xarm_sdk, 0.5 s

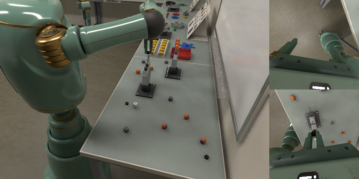R 494 -51 258, 2 -2 -100, 77 -64 2, 14. L 292 438 304, 0 0 -100, 0 -100 0, 110. Base. Camera 45 -850 711, 33 72 -61, 91 -42 0
right.set_servo_cartesian([494.1, -50.7, 257.5, 178.6, 0.1, 50.4])
right.set_gripper_position(107)
left.set_servo_cartesian([292.5, 437.7, 304.0, 179.9, 0.2, -0.1])
left.set_gripper_position(850)
base.move(0.0, 0.0, 0.0)

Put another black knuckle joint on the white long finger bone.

right.set_servo_cartesian([493.8, -51.0, 238.5, 178.3, 0.1, 50.4])
right.set_gripper_position(0)
left.set_servo_cartesian([292.4, 437.5, 304.1, 179.9, 0.2, -0.1])
